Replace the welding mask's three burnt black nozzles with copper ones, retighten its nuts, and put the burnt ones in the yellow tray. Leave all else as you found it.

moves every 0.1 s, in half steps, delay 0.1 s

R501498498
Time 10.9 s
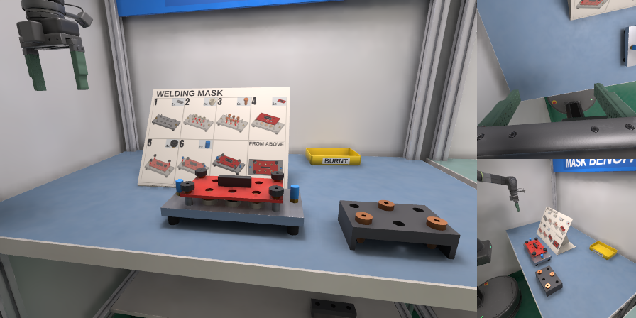C516 R406498387500600500596500472110e402405301

B502496500
B506486500
B511473500
B517461500
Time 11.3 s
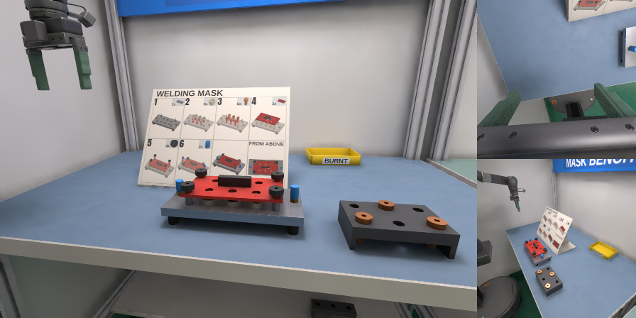C516 R407498388500600500596500472110e404405302

R506500499 B521451500
B524446500
B524444500
B523446500
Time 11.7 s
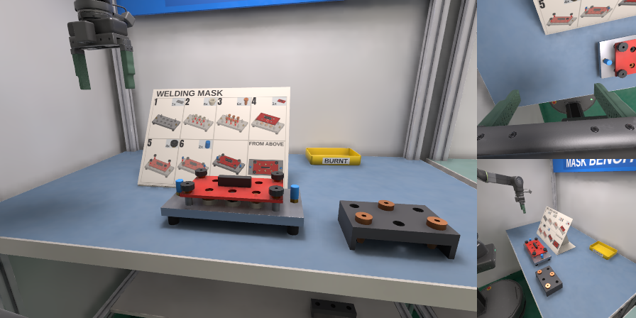C516 R433498391500600500596500472110e425405304

B521451500
B517460500
B512472500
B506485500
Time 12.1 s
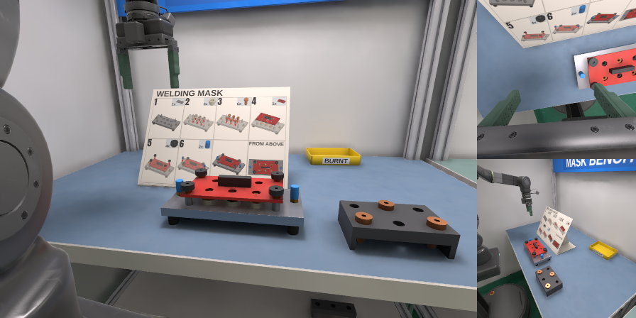C516 R454498393500600500596500472110e448405307

hold
hold
hold
hold
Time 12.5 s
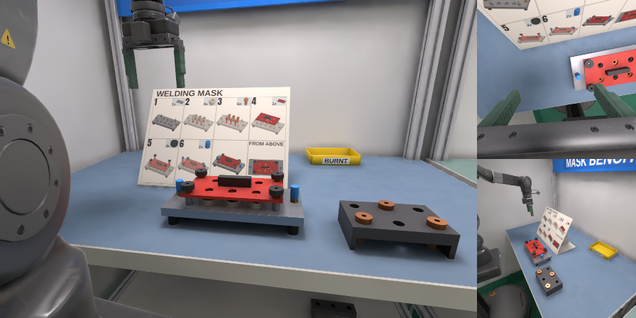C516 R456498393500600500596500472110e452405307

hold
hold
hold
R506508490500514500460
R513520480500534500460
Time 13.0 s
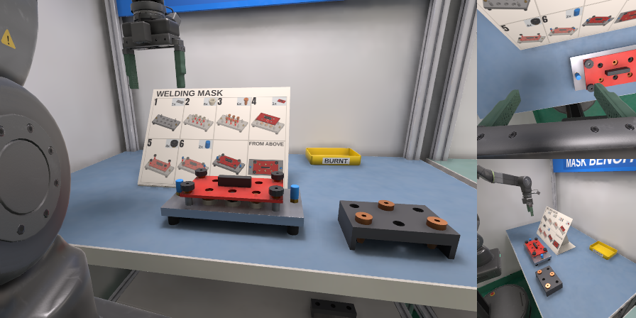C516 R456498393500600500596500472110e452405307

R522536462500560500460
R531550448500582500460
R536558440500594500460
R536562440500600500465
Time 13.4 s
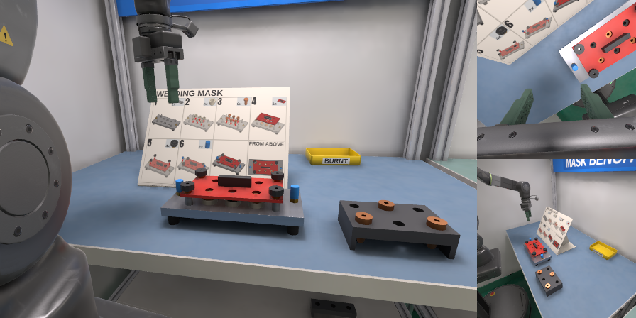C516 R461507385500600500571500429070e453405304

R536562440501602498500
R536562440501600498500
R539562439500600500500
R537564443500598500500
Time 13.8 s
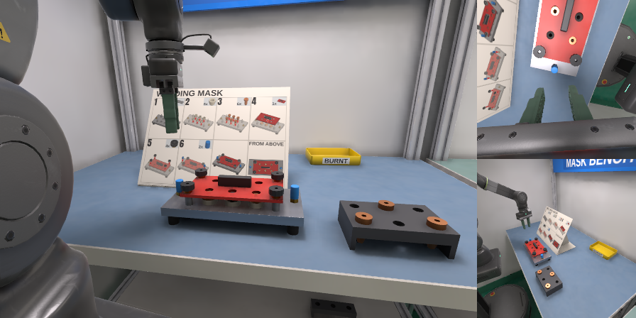C516 R469521372500600500504500400035e455404301

R530562450500584500500
R523556460500566500500
R515542474500540500500
R508528488501518498500
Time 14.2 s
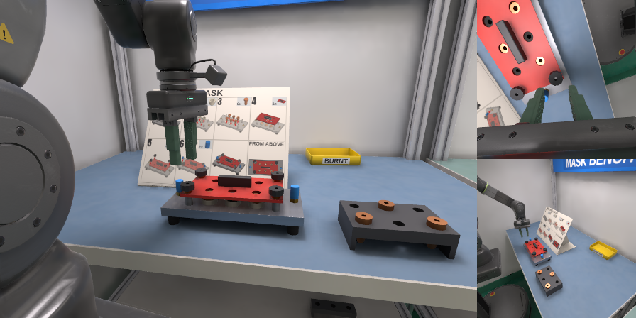C516 R475534362499600500450500414035e456405304

R502514497501506498500
hold
hold
hold
R500510504
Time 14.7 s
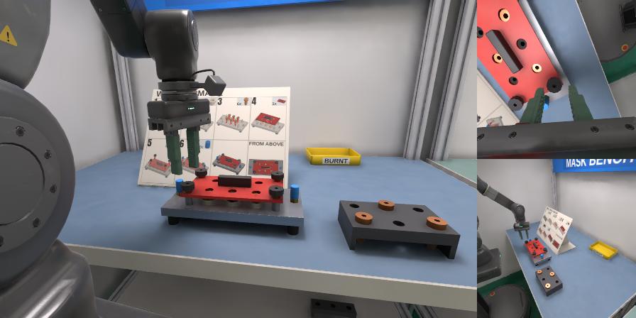C516 R476536362500600500446500416035e457405307

R499522509
R500536507
R501544503
R501538498
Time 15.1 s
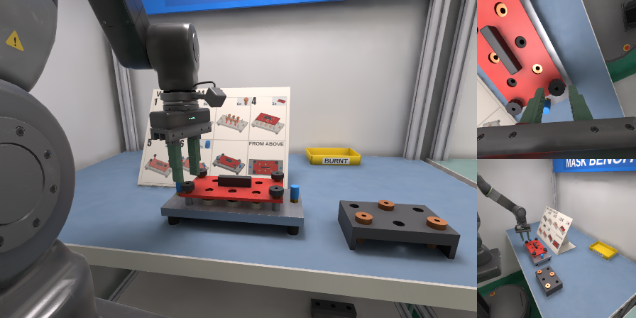C516 R475542363500600500446500416035e457407312

R499526497
R499512497500500500500
hold
hold
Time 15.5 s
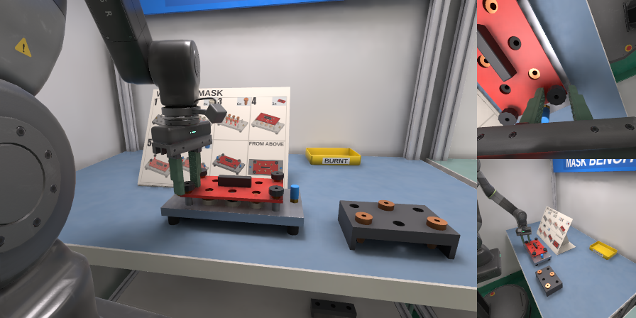C516 R475547363500600500446500416035e457409319

R500500500500500500465
hold
hold
R501498498
hold
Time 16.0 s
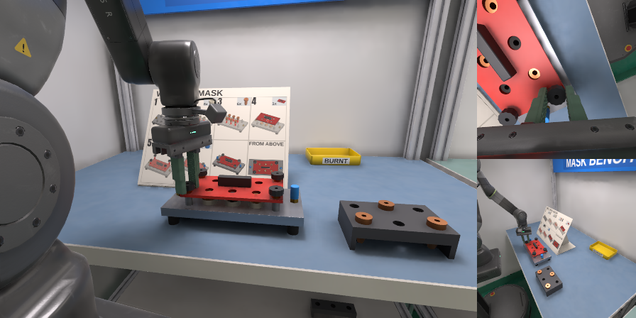C516 R475547363500600500446500416026e457409319

hold
R501498498500472500500
R500498500500440500500
R500498500500412500500
R500498500500394500500
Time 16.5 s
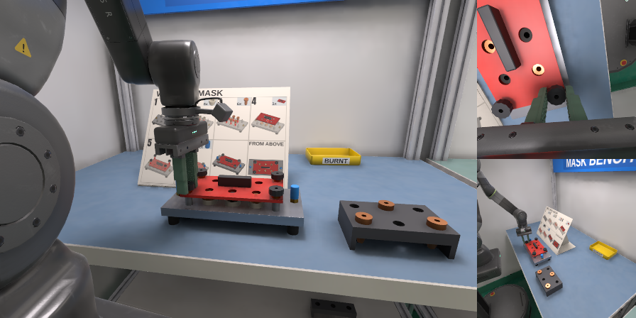C516 R475547363500600500472500404026e457409319

R500498500500384500500
R500498500500382500500
R500498500500384500500
R500498500500384500500
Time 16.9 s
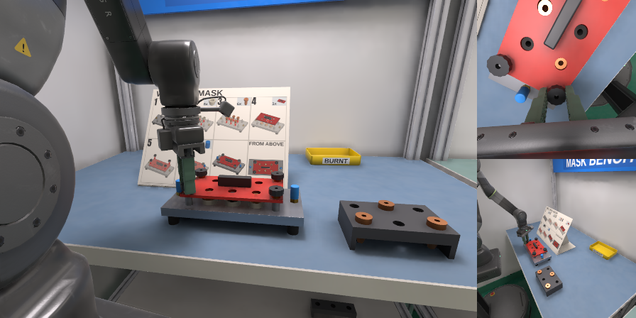C516 R475547363500600500544500410026e457409319

R500498500500382500500
R500498500500382500500
R500498500500384500500
R500498500500384500500
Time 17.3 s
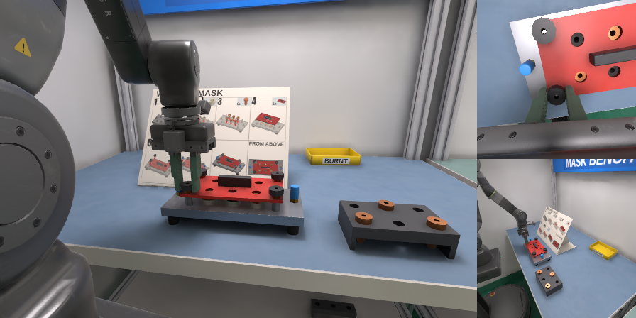C516 R475547363500600500599500485026e457409319

R500498500500384500500
R500498500500384500500
R500498500500382500500
R500498500500382500500
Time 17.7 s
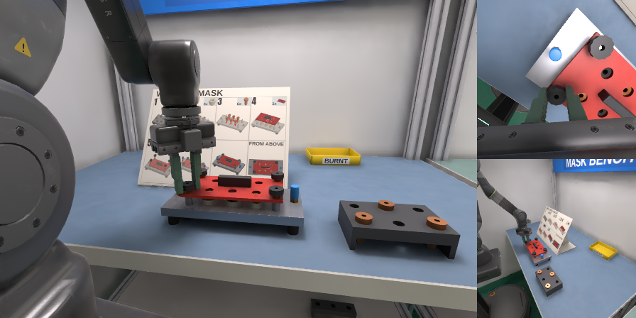C516 R476547363500600500583500556026e457409319

R500498500500384500500
R500498500500384500500
R500498500500382500500
R498498499500382500500
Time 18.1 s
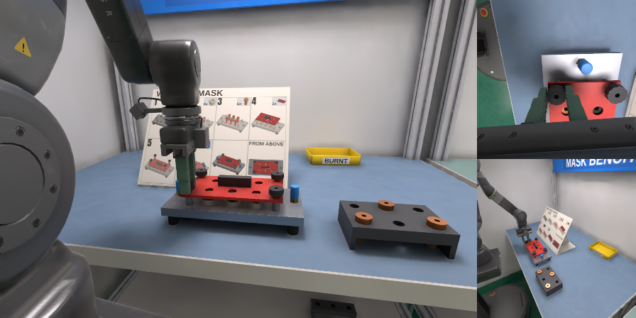C516 R476547363500600500500500600026e457409319

R498498499500384500500
R498498499500388500500
R498498499500402500500
R498498499500424500510
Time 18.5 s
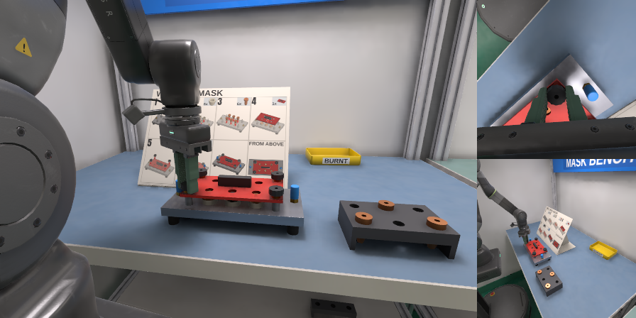C516 R476547363500600500426500568026e457409319

R500498500500456500500
hold
hold
R499500497
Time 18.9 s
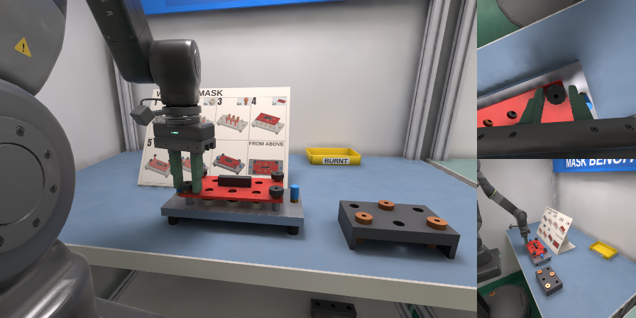C516 R475547363500600500411500545036e457409319

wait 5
R499498497
hold
hold
hold
R501500498500530500500
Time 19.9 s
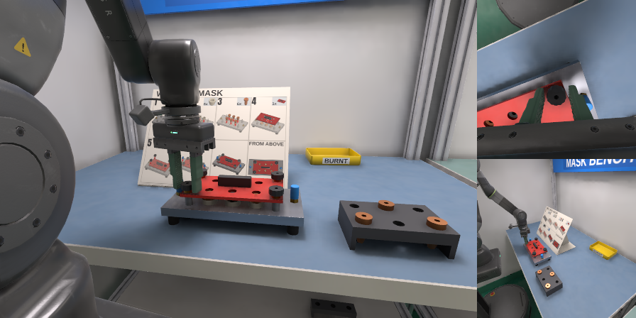C516 R475547363500600500411500545036e457409319

R501500498500562500500
R501498498500590500500
R500498500500610500500
R498500499500620500500
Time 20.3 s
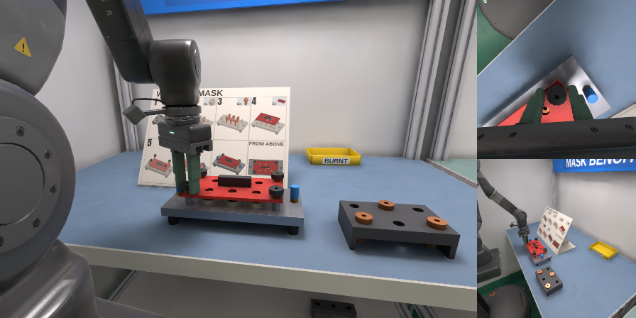C516 R476547363500600500435500576036e457409318

R499500497500622500500
R501500498500620500500
R501498498500620500500
R500500500500622500500
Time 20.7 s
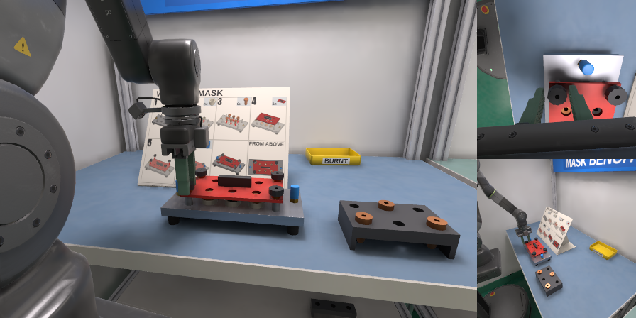C516 R475547363500600500518500598036e457409318

R498500499500622500500
R498500499500620500500
R501498498500620500500
R501498498500622500500
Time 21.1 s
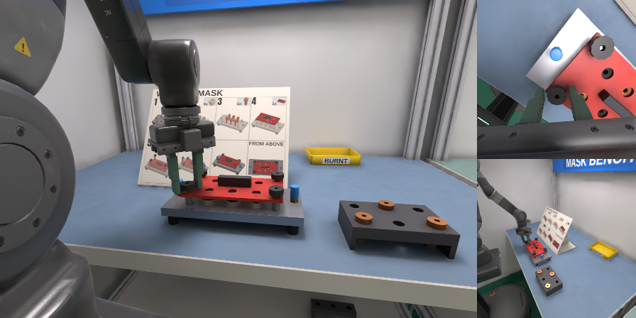C516 R475547363500600500588500547036e457409318

R500500500500622500500
R498500499500620500500
R500500500500620500500
R501498498500622500500
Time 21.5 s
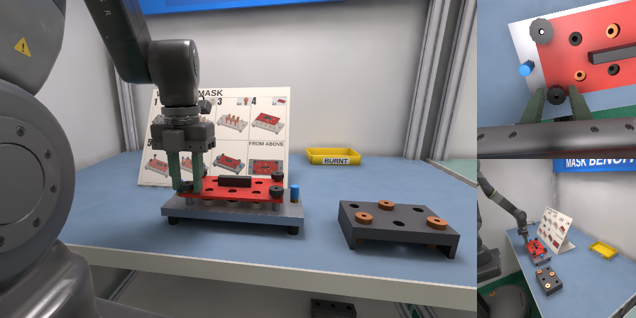C516 R475547363501600500592500461036e457409319

R501498498500622500500
R499498497502620501500
R498500499502620501500
R500500500500622500500
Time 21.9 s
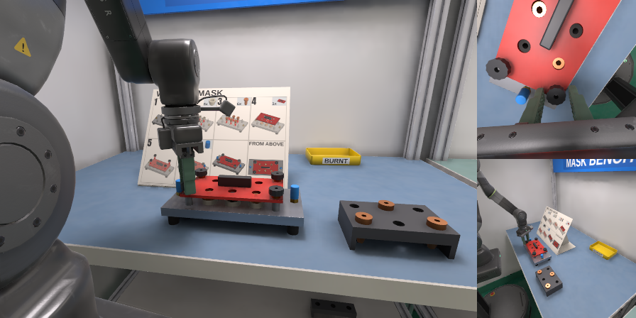C516 R476547363501600500538499407036e457409318

R500500500500622500500
R501500498500620500500
R499500497500618500500
R499500497500602500500
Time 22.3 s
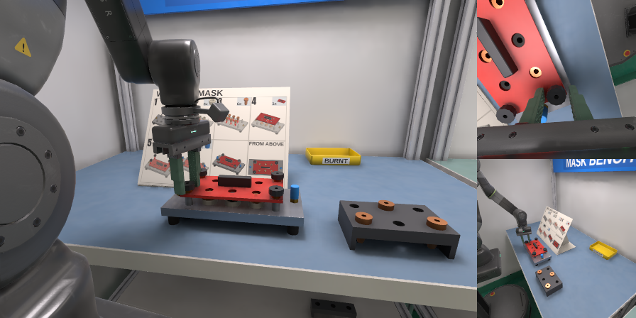C516 R475547363500600500452500412036e457409319

R500498500500578500464
R500498500500544500500
hold
hold
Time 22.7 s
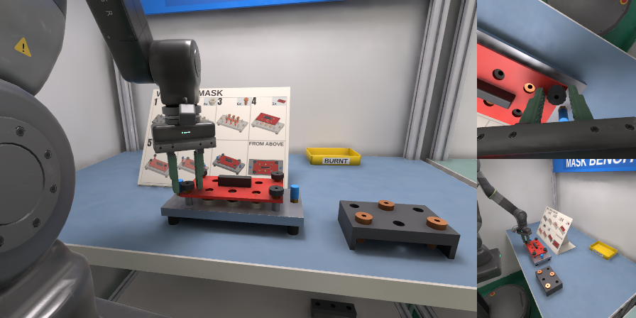C516 R476547363500600499408500461036e457409319

hold
hold
R499500497500470500500
R499500497500438500500
R499500497500410500500
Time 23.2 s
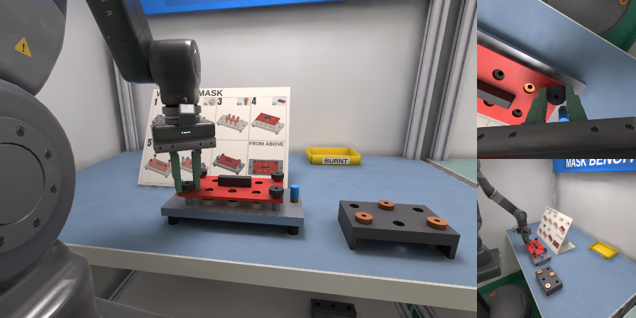C516 R475547363500600499410500456025e457409319

R499500497500390500500
R499500497502380501500
R499500497502378501500
R499500497500380500500
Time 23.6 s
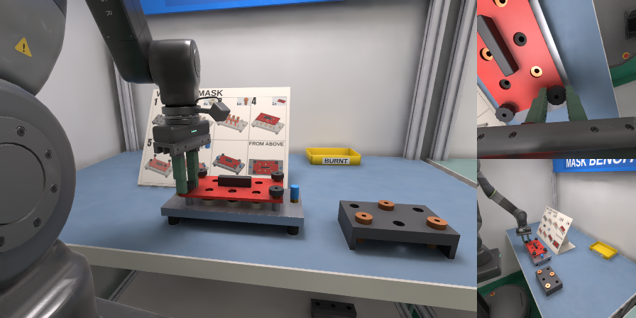C516 R476547363500600500465500406025e457409319

R499500497500380500500
R499500497500378500500
R499500497500378500500
R499500497500380500500
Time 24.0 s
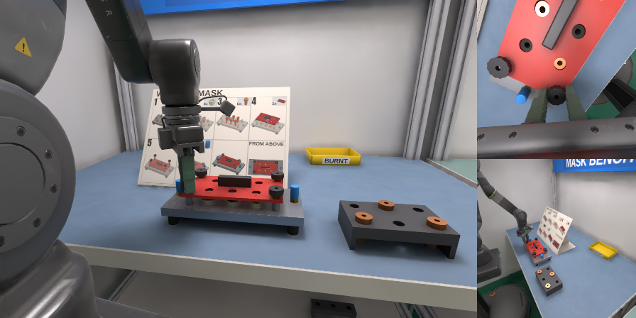C516 R476547363500600500551500414025e457409319

R499500497500380500500
R499500497500378500500
R499500497500378500500
R499500497500378500500
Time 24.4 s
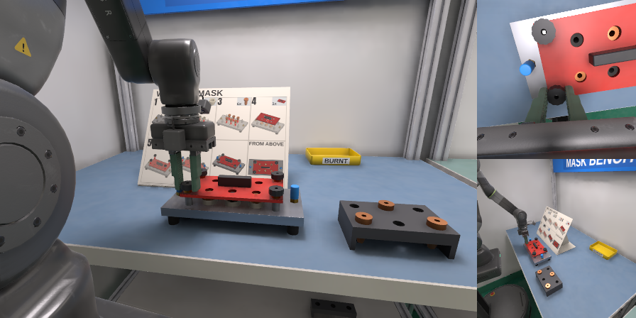C516 R475547363500600500599500485025e457409318

R499500497500378500500
R499500497500380500500
R499500497500380500500
R499500497500378500500
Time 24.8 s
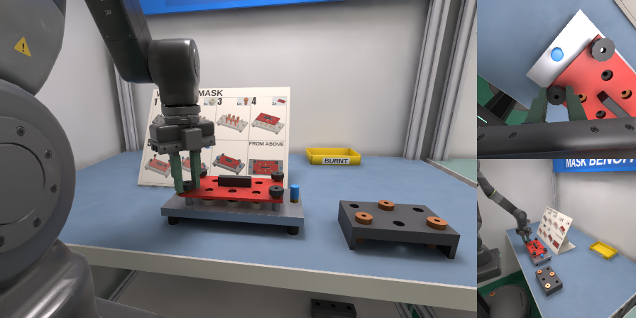C516 R475547363500600500573500568025e457409318

R499500497500378500500
R501500498500380500500
R501500498500380500500
R501500498500378500500
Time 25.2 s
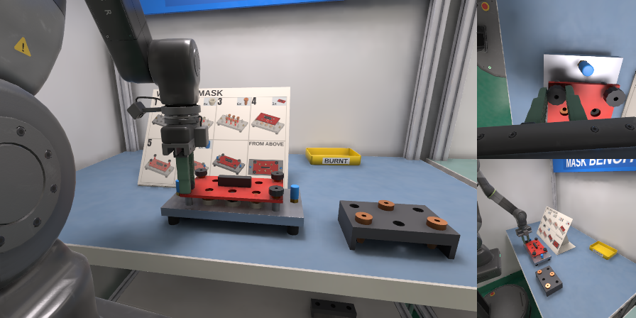C516 R475547363500600500493500600025e457409318

R501500498500382500500
R501500498500398500500
R501500498500422500510
R501500498500456500500
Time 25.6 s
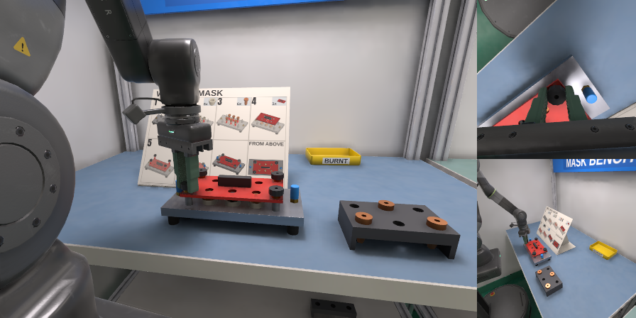C516 R475547363500600500421500562025e457409318

R501500498500484500500
hold
hold
hold
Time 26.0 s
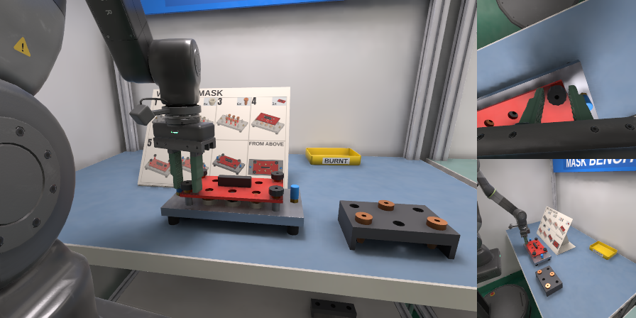C516 R476547363500600500411500545035e457409318

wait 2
R498498499500530500500
R498498499500562500500
R501500498500592500500
R501500498500610500500
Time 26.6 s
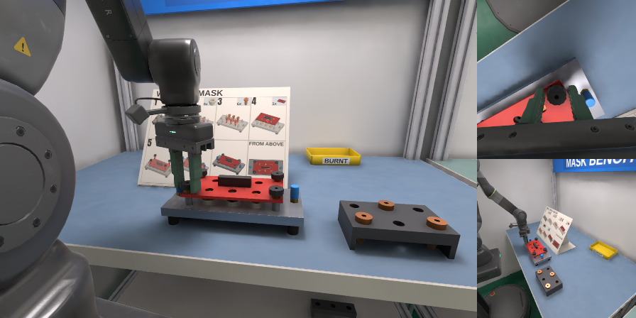C516 R475546363500600500423500564035e457409318

R500500500500618500500
R498498499500620500500
R499500497500622500500
R499500497500622500500
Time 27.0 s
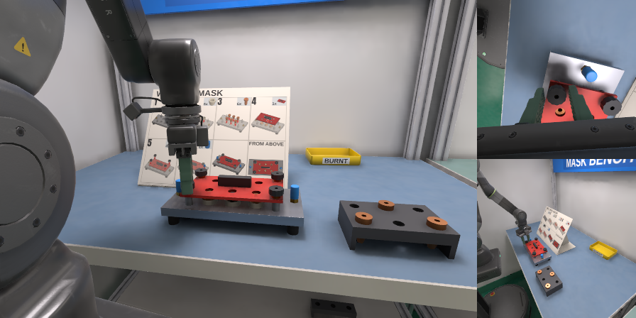C516 R475547363500600500496500600035e457409318

R500500500500622500500
R500498500500620500500
R500498500500620500500
R501500498500622500500
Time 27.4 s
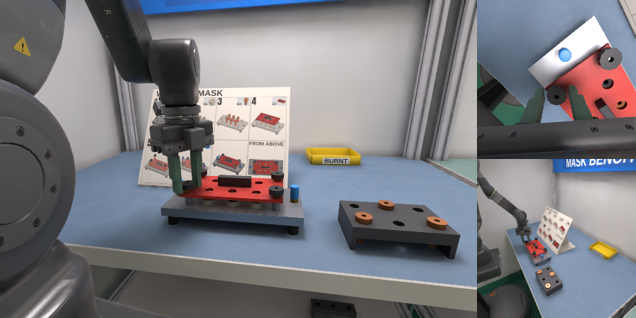C516 R475547363500600500575500566035e457409318

R501500498500622500500
R499500497500620500500
R498498499500620500500
R500498500500622500500
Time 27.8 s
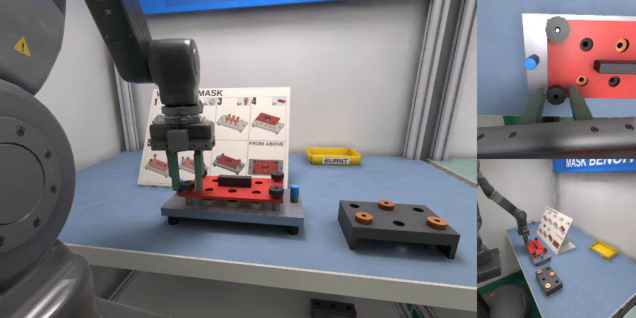C516 R476547363500600500598500483035e457409318

R500500500502622501500
R501500498502620501500
R499500497500620500500
R498498499500622500500
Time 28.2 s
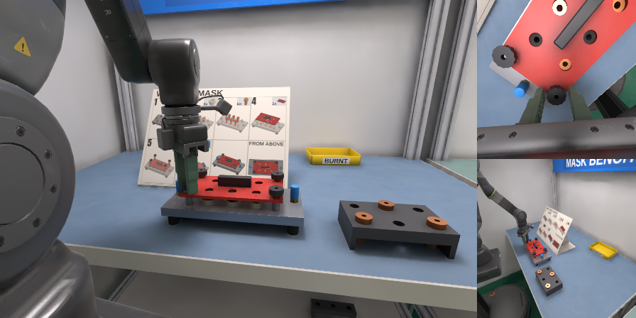C516 R475547363500600500557500418035e457409318

R500500500500622500500
R501500498500620500500
R501500498500620500500
R498498499500618500500
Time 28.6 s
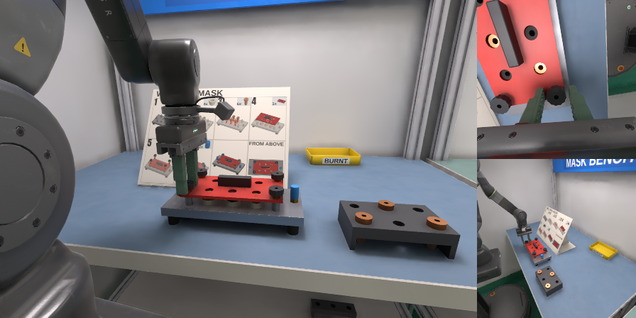C516 R476547363500600500472500404035e457409319

R498498499500602500500
R500500500500578500465
R501500498501544498500
R501500498501516498500
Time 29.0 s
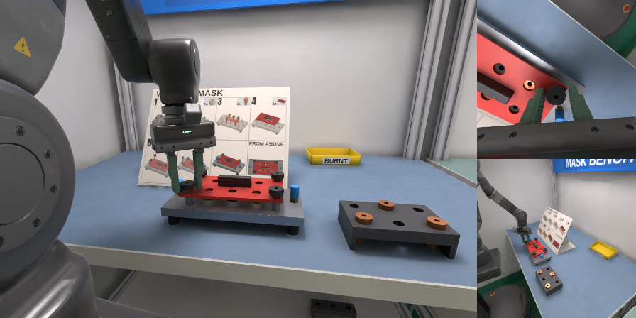C516 R475546363500600499412500452035e457409319

hold
hold
hold
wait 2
R498498499500470500500
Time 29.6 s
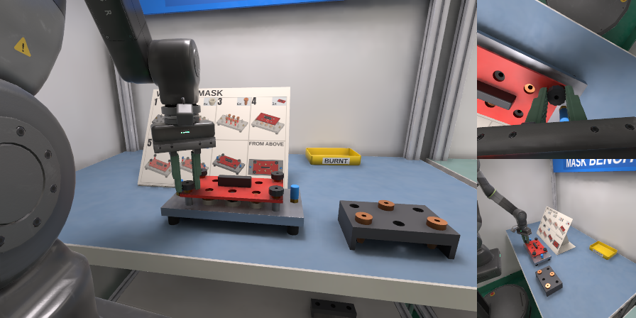C516 R476547363500600500407500464025e457409318

R498498499500438500500
R498498499500408500500
R498498499499388502500
R498498499499380502500
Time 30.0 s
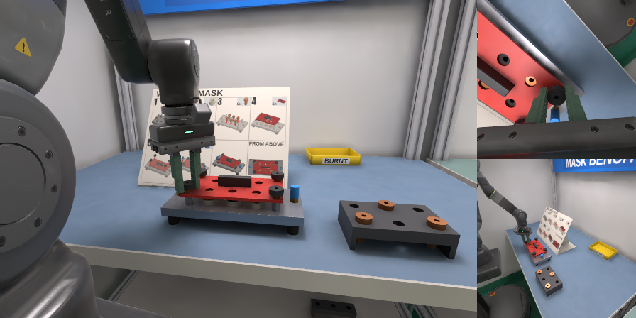C516 R476547363501600500428500430025e457409318

R498498499499380502500
R498498499499380502500
R499498497499378502500
R499498497500378500500
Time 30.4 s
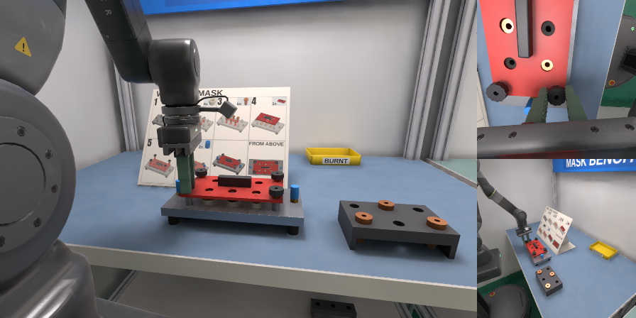C516 R476547363500600500508500400025e457409318

R499498497500380500500
R499498497498380499500
R499498497498378499500
R499498497498378499500
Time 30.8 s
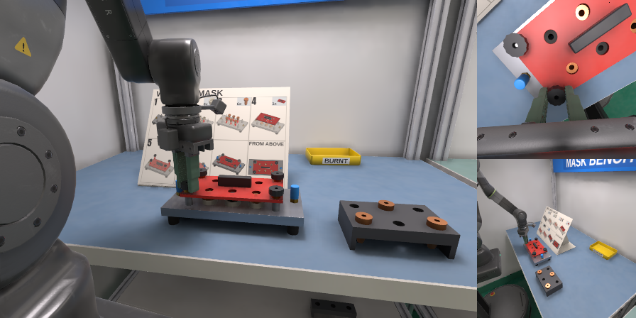C516 R476547363500600500583500444025e457409318

R499498497500380500500
R499498497500380500500
R499498497500378500500
R499498497501378498500
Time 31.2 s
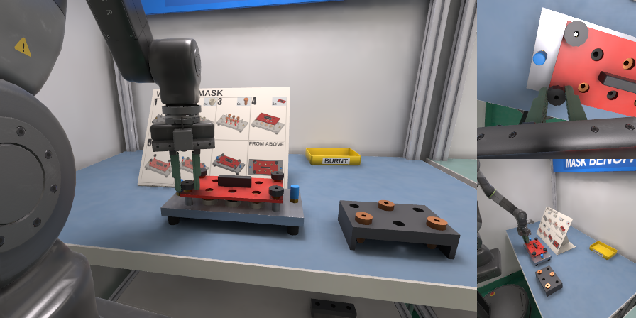C516 R475546363499600500598500518025e457409318

R499498497501378498500
R499498497501378498500
R501498498501378498500
R501498498500380500500
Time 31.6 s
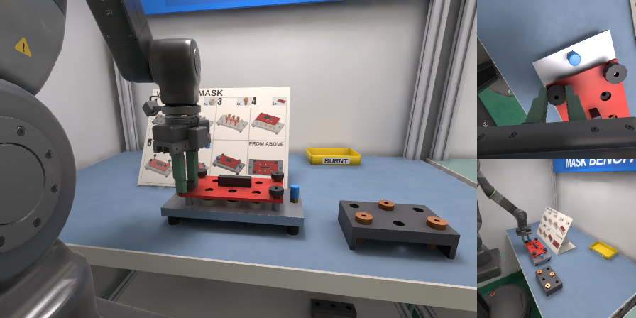C516 R475546363500600500547500588025e457409318

R501498498500380500500
R501498498502378501500
R501498498500382500500
R501498498500400500500
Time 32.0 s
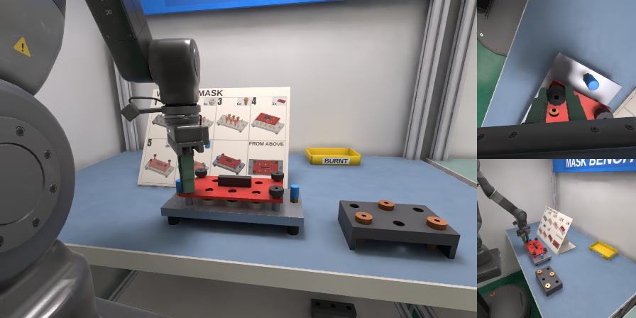C516 R475546363500600500461500592025e457409318

R501498498502422501510
R501498498502454501500
hold
R500498500500498500500
